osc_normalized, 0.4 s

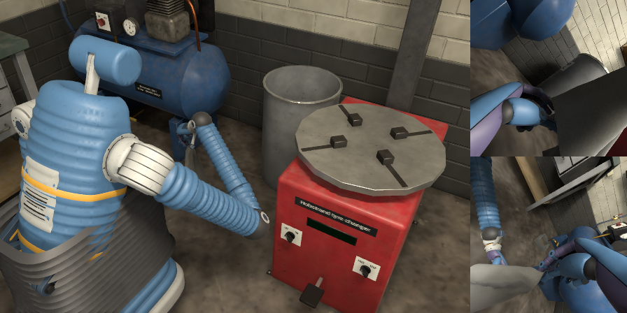R 650 59 447, 33 11 -94, -9 99 9, 0, tips 9 38 143, 25 39 142, 7 48 145, -9 36 57. L 679 48 196, 30 -93 20, -95 -31 0, 38, tips 15 -15 144, 23 -67 143, 6 -68 143, -9 -31 71. Camera -512 -952 1584, 66 43 -62, 54 -84 -1

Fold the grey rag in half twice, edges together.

[0.000, 0.000, 0.000, 0.000, 0.000, 0.000, 0.99, 0.000, 0.000, 0.000, 0.000, 0.000, 0.000, 0.000, 0.000, 0.000, 0.000, 0.000, 0.000, 0.000, 0.000, 0.000, 0.000, 0.000, 0.000, 0.35, 0.000, 0.000, 0.000, 0.000, 0.000, 0.000, 0.000, 0.000, 0.000, 0.000, 0.000, 0.000]
